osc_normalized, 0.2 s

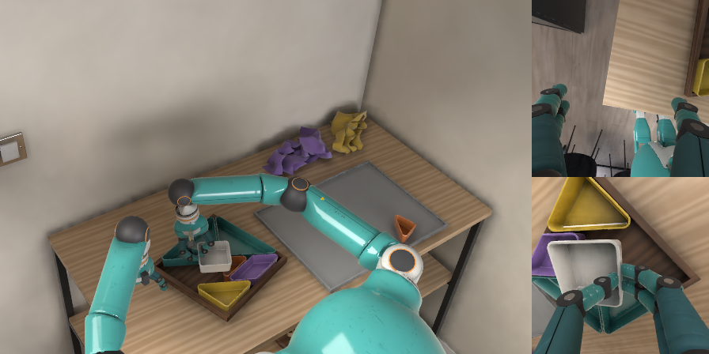R 565 4 105, -11 -15 -98, 58 80 -18, 0, tips 0 -8 144, 12 7 146, -12 7 146. L 468 275 210, 0 0 -100, 0 -100 0, 126, tips 0 75 145, 12 -74 147, -12 -74 147. Base. Camera -380 828 1469, 50 -57 -65, -71 -70 7

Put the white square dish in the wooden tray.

[0.028, 0.089, -0.017, 0.001, 0.003, -0.002, 1.00, 0.000, 0.000, 0.000, 0.000, 0.000, 0.000, 0.000, 0.000, 0.000, 0.000, 0.000, 0.000, 0.000, 0.000, 0.000, -1.00, 0.000, 0.000, 0.000, 0.000, 0.000, 0.000, 0.000, 0.000, 0.000, 0.000, 0.000, 0.000]
